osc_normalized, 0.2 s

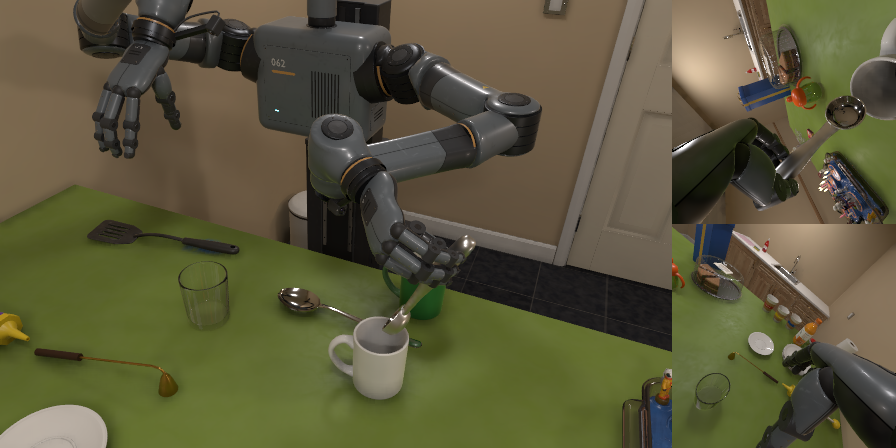R 576 -39 308, 0 0 -100, 100 0 0, 96, tips 17 -13 122, 29 106 124, 6 107 125, -18 107 121. L 612 447 238, -17 91 -39, -99 -16 6, 19, tips 18 -28 123, 25 -62 125, 6 -63 124, -14 -62 121. Camera 1158 544 628, -78 -35 -53, -42 91 2

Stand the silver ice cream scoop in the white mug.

[0.000, 0.000, 0.000, 0.000, 0.000, 0.000, -1.00, 0.000, 0.000, 0.000, 0.000, 0.000, 0.000, 0.000, 0.000, 0.000, 0.000, 0.000, 0.000, 0.005, -0.030, -0.128, 0.040, 0.050, -0.015, 0.92, 0.000, 0.000, 0.000, 0.000, 0.000, 0.000, 0.000, 0.000, 0.000, 0.000, 0.000, 0.000]
